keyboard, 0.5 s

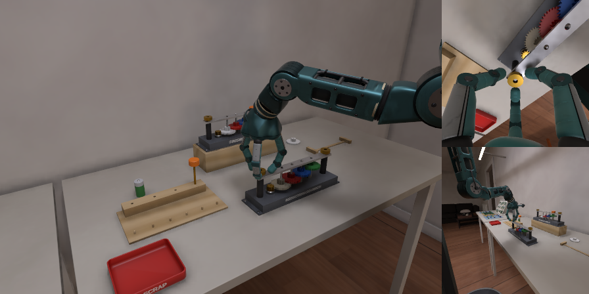R 89 350 654, 0 100 0, 66 0 -75, 36, tips 0 -27 152, 24 14 152, -22 13 152. Base. Camera 1257, -1 40 92, 100 3 0

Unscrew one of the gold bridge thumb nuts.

> a1 e48 middle -1 1 0
